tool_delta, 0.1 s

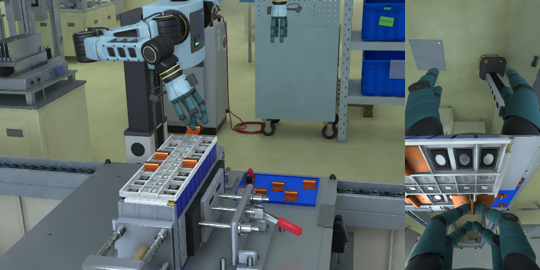R -27 469 1463, 46 88 -12, 26 0 97, 6, tips 19 -10 130, 19 12 130, -19 5 130, -19 -6 130. L 304 397 2350, 0 100 0, -25 0 -97, 112, tips 19 66 131, 19 -66 131, -19 -66 131, -19 66 131. Base. Camera 734, -1 33 94, 100 3 0

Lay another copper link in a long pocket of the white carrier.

R539478482500501500494t500508497i500489495m500488494r500511495 L500500500500500500500 B500500500
